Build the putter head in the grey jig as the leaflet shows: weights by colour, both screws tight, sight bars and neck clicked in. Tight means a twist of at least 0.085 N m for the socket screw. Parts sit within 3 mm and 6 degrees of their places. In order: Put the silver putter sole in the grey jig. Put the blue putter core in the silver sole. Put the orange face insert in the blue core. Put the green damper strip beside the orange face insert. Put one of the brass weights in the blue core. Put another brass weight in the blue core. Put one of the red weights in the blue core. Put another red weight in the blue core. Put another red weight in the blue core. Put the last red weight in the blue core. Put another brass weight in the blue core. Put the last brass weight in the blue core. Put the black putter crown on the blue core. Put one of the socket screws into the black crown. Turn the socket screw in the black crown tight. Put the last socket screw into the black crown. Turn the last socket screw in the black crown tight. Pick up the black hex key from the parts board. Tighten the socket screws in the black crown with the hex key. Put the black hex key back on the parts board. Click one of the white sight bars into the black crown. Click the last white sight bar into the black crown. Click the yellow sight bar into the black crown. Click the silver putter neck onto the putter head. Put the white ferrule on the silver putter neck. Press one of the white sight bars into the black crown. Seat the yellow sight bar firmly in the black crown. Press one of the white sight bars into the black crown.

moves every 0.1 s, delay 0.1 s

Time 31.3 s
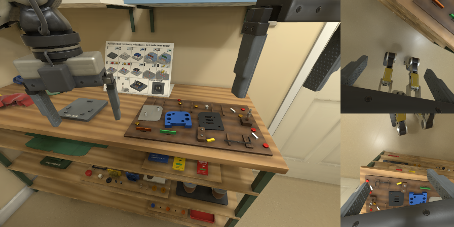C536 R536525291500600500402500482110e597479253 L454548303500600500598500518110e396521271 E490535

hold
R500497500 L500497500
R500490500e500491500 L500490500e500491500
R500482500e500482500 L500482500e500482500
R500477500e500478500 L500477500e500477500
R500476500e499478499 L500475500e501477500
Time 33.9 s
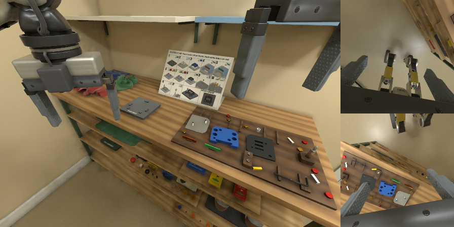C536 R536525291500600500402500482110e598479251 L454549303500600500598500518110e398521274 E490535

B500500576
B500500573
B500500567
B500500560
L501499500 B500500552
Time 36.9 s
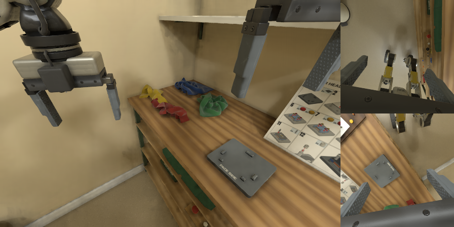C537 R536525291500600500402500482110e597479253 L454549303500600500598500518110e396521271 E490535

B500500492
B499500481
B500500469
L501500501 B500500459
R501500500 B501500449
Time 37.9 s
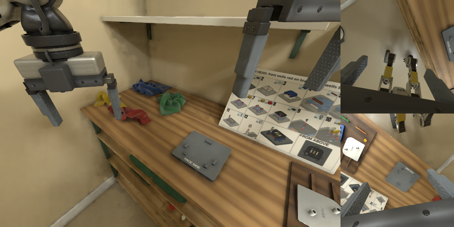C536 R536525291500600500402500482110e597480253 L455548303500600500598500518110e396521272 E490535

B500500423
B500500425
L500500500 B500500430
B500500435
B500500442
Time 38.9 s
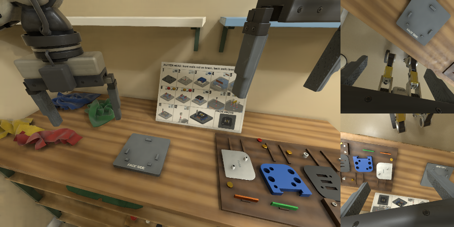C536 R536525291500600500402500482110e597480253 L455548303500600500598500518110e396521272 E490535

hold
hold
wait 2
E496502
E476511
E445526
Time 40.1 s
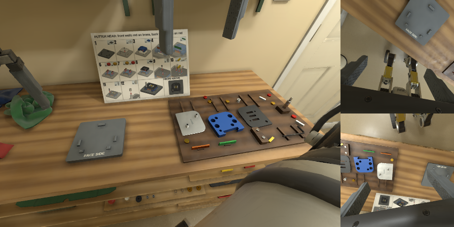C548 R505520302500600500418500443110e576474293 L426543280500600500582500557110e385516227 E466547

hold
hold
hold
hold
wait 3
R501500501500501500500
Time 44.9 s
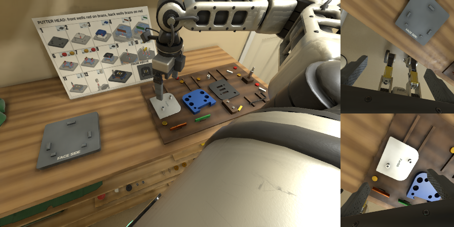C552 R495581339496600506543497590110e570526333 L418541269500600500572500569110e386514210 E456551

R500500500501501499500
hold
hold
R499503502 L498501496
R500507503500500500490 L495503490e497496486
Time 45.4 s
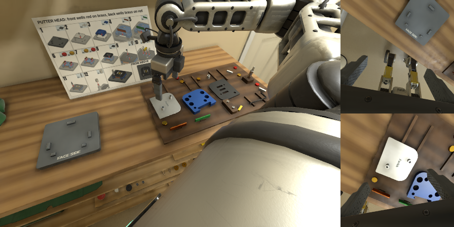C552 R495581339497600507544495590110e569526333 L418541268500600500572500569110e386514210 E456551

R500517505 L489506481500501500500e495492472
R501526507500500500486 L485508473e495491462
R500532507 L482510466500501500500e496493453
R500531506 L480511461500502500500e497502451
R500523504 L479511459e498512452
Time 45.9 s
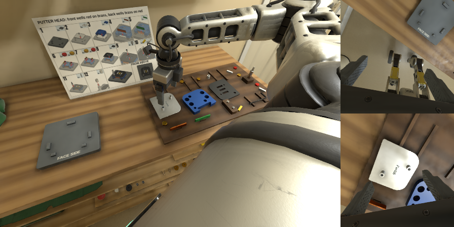C552 R495593342497600507544495590094e569529333 L410546255500600500573500568110e384511193 E456551

R500514501 L479511459499501500500e501514454
R500506500500500501500 L479511460499502500500e505513455
L479511460
L479510459500501500500
L479510460500502500500
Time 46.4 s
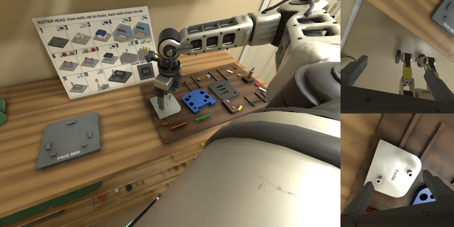C552 R495599342496600507544496590094e568530334 L399552232500600500575500566110e386518167 E456551

L481510464
L484509470499501500500
L488506478
L493504486
L497502494
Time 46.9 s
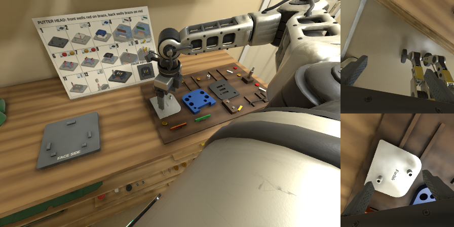C552 R495599342496600507544496590094e568530334 L390556216500600500577500564110e395525148 E456551

hold
hold
R498505499500500499500
R496510497
R497512498500500499500
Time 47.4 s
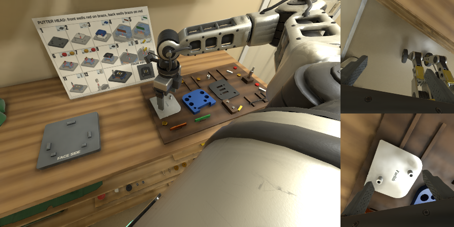C552 R495600342497600507544495590094e567530334 L390557215500600500577500564110e395525147 E456551

R499511499
R500507500
hold
hold
R500500500500500500460
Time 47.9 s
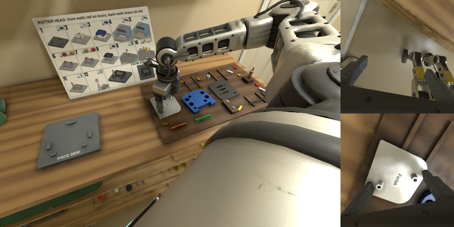C552 R494604342497600507544495590094e566532335 L390557215500600500577500564110e395525148 E456551

R500500500500500500460
R500500500500500500460
R500500500501500500490
R500499500501500500490
R500495500500500500490
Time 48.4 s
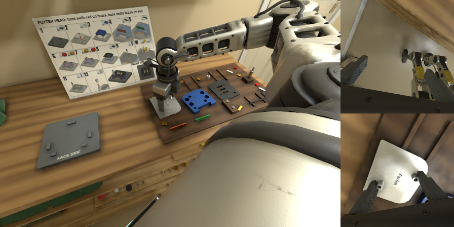C552 R494604342497600507544494590076e566532335 L390557215500600500577500564110e395525148 E456551

R500491500
R500493500
R500497500
hold
hold
hold
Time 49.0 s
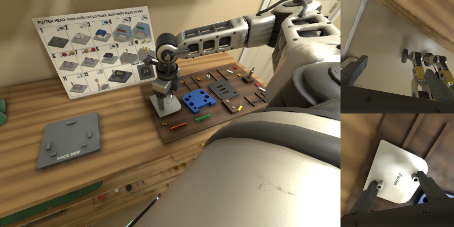C552 R494601342497600507544495590076e566531334 L390557215500600500577500564110e395525147 E456551

R500495500500498500500
R499490499500495500500
R495483498500492499500
R490480496500488499500
R480483492499485499500e483491506
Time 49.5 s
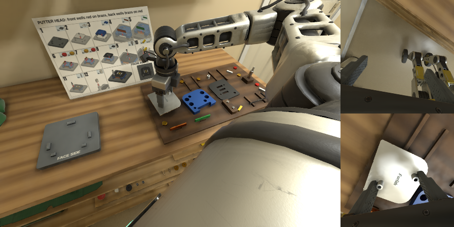C552 R492595341497600507533494594076e565530335 L390557215500600500577500564110e395525147 E456551

R470489487499483499500
R463494484500482499500
R460498482500481499500
R459499483499481500500
R459500483499482500500
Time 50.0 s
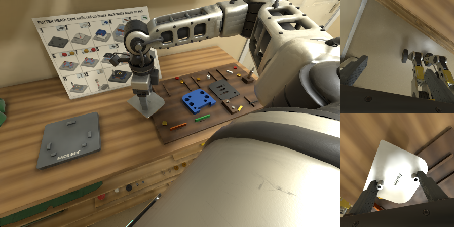C552 R473592332497600505499495600076e545527340 L390557215500600500577500564110e395525148 E456551

R459500482499482499500
R459500482500482499500
R459500482500482500500e457499496
R459500482499482500500e457497493
R458499482499481500500
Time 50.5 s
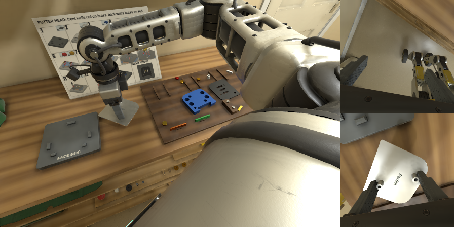C552 R452592323498600503468497595076e525527340 L390556215500600500577500564110e395525148 E456551

R458499483500481500500
R459499482500482499500
R459499483500482499500
R459499483499482500500
R459500482499482500500
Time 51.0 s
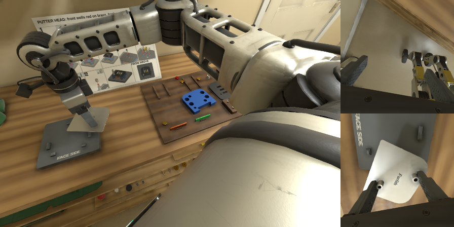C552 R427591313499600501435499576076e497528330 L390556215500600500577500564110e395525148 E456551

R461502483500482500500
R465505485500482500500
R477510490500485500500
R488514495500489500500
R496515500500494500500
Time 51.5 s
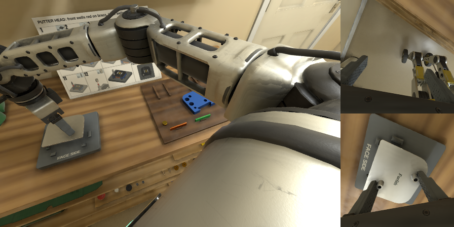C552 R412596306500600500415500553076e483532318 L390556215500600500577500564110e395525148 E456551

R499512500
R500507500
hold
hold
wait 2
R501503500
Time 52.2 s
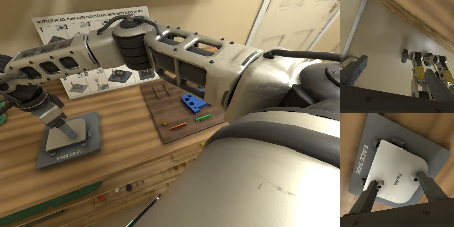C552 R412599306500600500415500552076e482534317 L390556215500600500577500564110e395525148 E456551

R502507500500499500500
R502509500
R500509500
hold
R500503501500500500514
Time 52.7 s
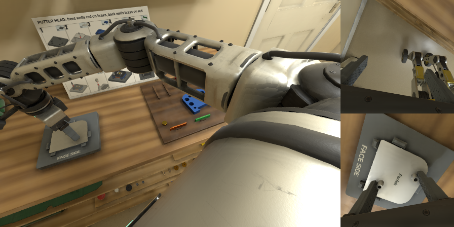C552 R412603306500600500414500551076e482536317 L390556215500600500577500564110e395525148 E456551

hold
R500500500
hold
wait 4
R500494500
R502488501500501500500
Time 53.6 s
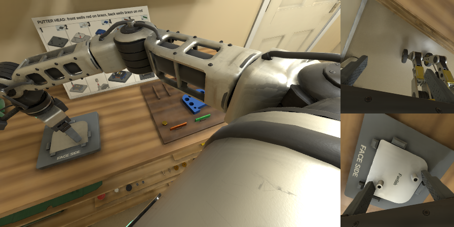C552 R412603306501600500414501551090e482536317 L390556215500600500577500564110e395525148 E456551

R511483504500503500500
R522481508500504500504
R535487514500505500500
R546495517500506500500
R550499519500506500500
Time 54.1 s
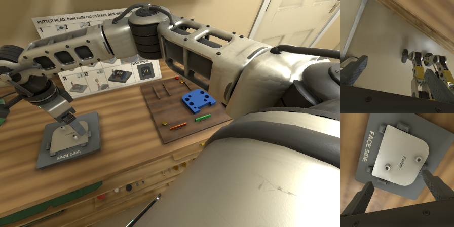C552 R421595309500600500417500556094e491531325 L390556215500600500577500564110e395525148 E456551

R550500519499506499500
R550500518499506499500
R551501518500506499500
R552501519500506500504e550495512
R551501519500505500500
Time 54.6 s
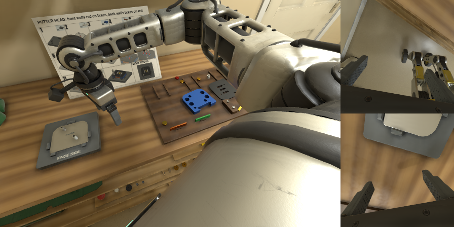C552 R449595319500600500424500565094e517530338 L390556215500600500577500564110e395525148 E456551

R551501518500505499500
R551501518499506499500
R550500519499506499500
R550500520500506499500
R550500519500506499500
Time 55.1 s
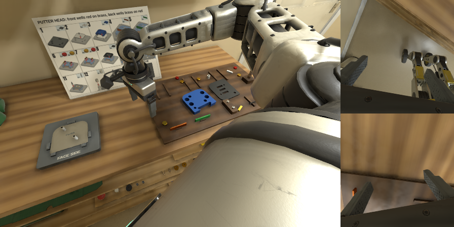C552 R479595331500600500432500574098e553529339 L390556215500600500577500564110e395525147 E456551

R550500519500506500505
R550500519500505500500
R551500519500505500500
R551500519500506499500
R549500518500506499500
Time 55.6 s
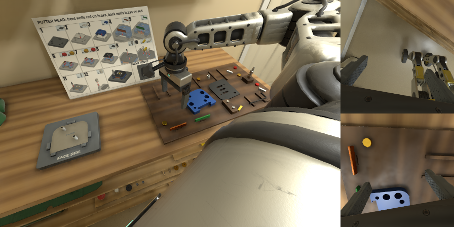C552 R507595341499600500441500580103e580530327 L390556215500600500577500564110e395525148 E456551

R544502517500505500500
R536505514500505500503
R522509508
R509510503500502499500
R503507501500501499496
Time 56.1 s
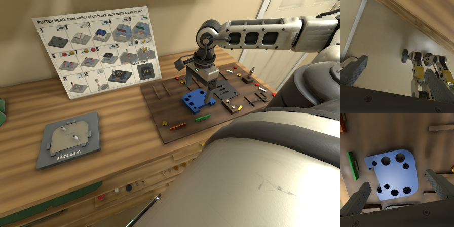C552 R525598348500600499447500585106e590530318 L390556215500600500577500564110e395525148 E456551

R500502501
hold
hold
hold
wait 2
R500506499
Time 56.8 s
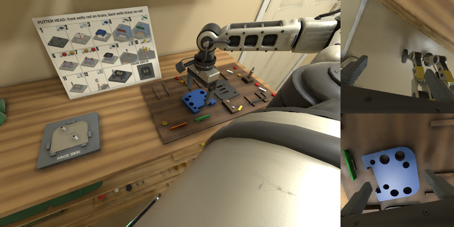C552 R525599348500600500448500585102e590530318 L390556215500600500577500564110e395525148 E456551

R500512499
R500514499
R500512500
R501507500
R500502500
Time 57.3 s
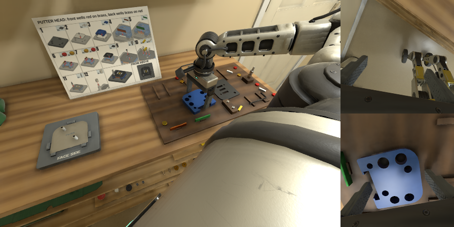C552 R526605348500600500448500585102e589531319 L390556215500600500577500564110e395525148 E456551

hold
R500500500500500500460
R500500500500500500460
R500500500500500500460
R500500500500501500490
R500499500500500500490
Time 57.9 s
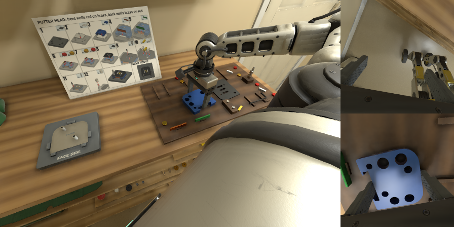C552 R525605348500600500448500585086e589531319 L390556215500600500577500564110e395525148 E456551

R500495500500500500490
R500491500
R500493500
R500497500
hold
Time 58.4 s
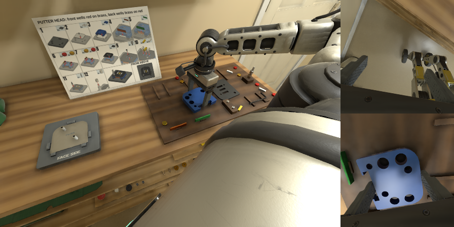C552 R525602348500600500448500586086e589531319 L390556215500600500577500564110e395525148 E456551

hold
R500495500
R499488499
R493479498500501500500
R485474495500502500500
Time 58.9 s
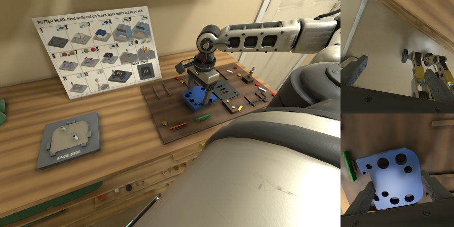C552 R524597348500600500449500586086e589530319 L390556215500600500577500564110e395525148 E456551

R471480490500502500500
R459491485500502500500
R453497483500502500500e464495528 Le501500500
R451500483500502500500
R451499483
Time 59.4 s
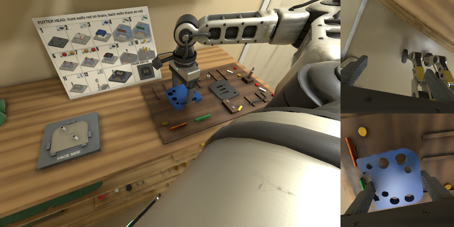C552 R503592340500600500452500588086e574529331 L390557215500600500577500564110e395526148 E456551

R452500482499502500500
R452500482
R452500481500502501500e451495514
R451499481500502501500
R451499483500502501500
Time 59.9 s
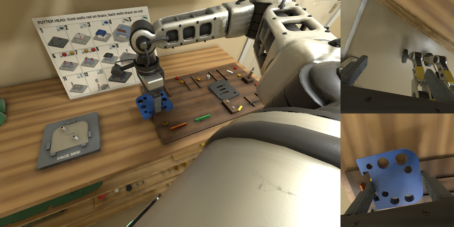C552 R476592330500600499455501589086e547527340 L390556215500600500577500564110e395526148 E456551

R451500483
R451501482500502500500
R451500482
R451499482500502501500
R451499482500502501500
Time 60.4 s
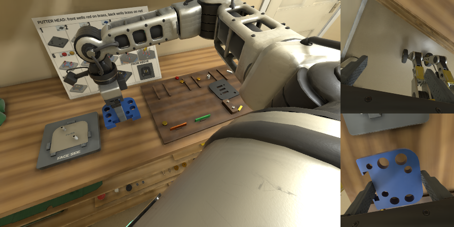C552 R450592320501600499458501591086e519528338 L390556215500600500577500564110e395526148 E456551

R452500482
R452500482500502501500
R452499482
R452499483500502501500
R455501484
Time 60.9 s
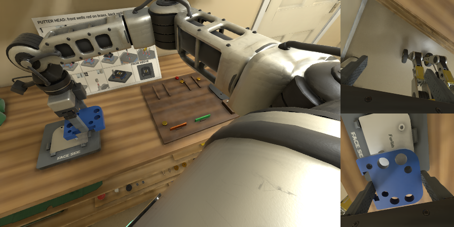C552 R423592310500600498462502592086e493530327 L390556215500600500577500564110e395526148 E456551

R465507488501501500500
R476512492501501500500
R488512497
R496510500
R500506501
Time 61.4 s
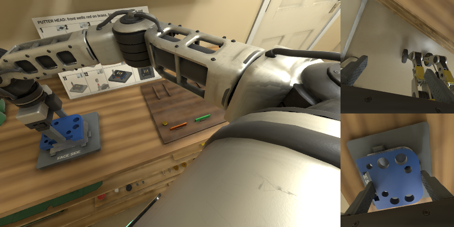C552 R412596306501600499463501593086e482533317 L390556215500600500577500564110e395526148 E456551

hold
hold
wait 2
R500502501
R501505501
R501506501
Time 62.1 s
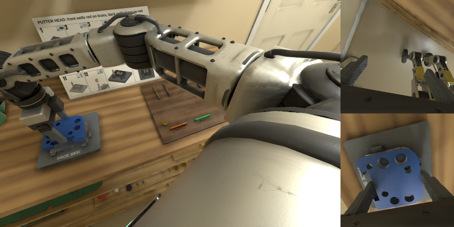C552 R412598306500600499463501593086e483534317 L390556215500600500577500564110e395526148 E456551

R500505501
R500503500
hold
hold
hold
R500503500
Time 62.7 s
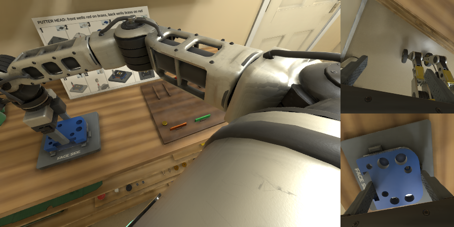C552 R412600306500600499463501593086e483535317 L390556215500600500577500564110e395526148 E456551

R500505500
R500506500
R500505500
R500503500
R500502501500501500514
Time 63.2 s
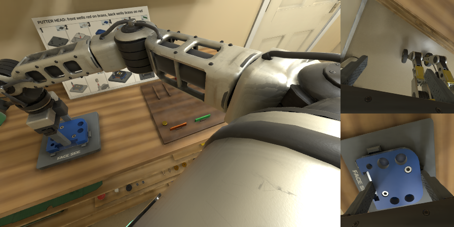C552 R412602306500600499463501593086e482536317 L390556215500600500577500564110e395526148 E456551

R500501501500501500512
hold
hold
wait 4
R500495500
R502489500500500500495
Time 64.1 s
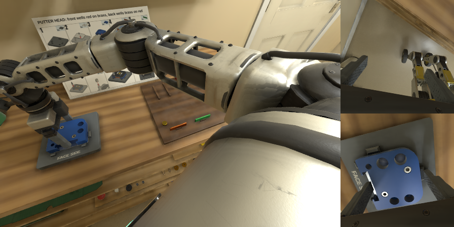C552 R412603307500600499464501593098e482536317 L390556215500600500577500564110e395526148 E456551

R511484501
R522482502500499500490
R536488503e531486527
R546495504500500500490 Le501498499
R551500504
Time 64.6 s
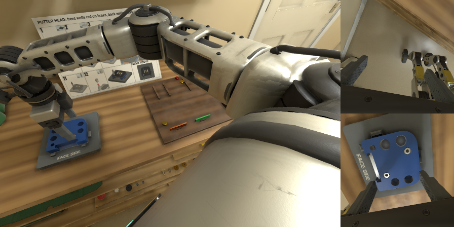C552 R424595308500600500463500593073e495529328 L390556215500600500577500564110e395525148 E456551

R551501503499500500490
R552501504
R552500505500500499491
R553501505
R553501504500499499490
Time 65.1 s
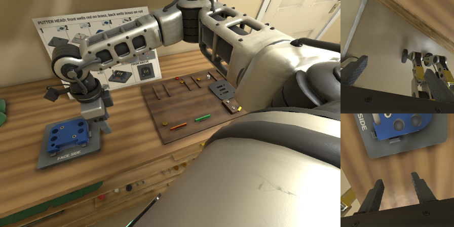C552 R449596310499600500463500593054e515528338 L390557215500600500577500564110e395526147 E456551

R553501504
R552501505500500499490
R551500505
R552499504500500500490
R552500504
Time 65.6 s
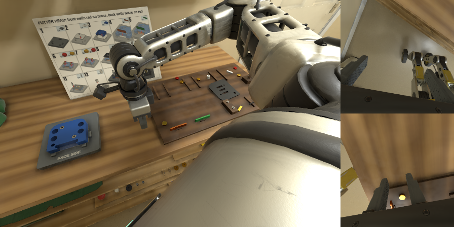C552 R480596313499600500463500593024e550528339 L390557215500600500577500564110e395526147 E456551

R550501504500499499492
R544503504
R536506503
R522509502
R510509501
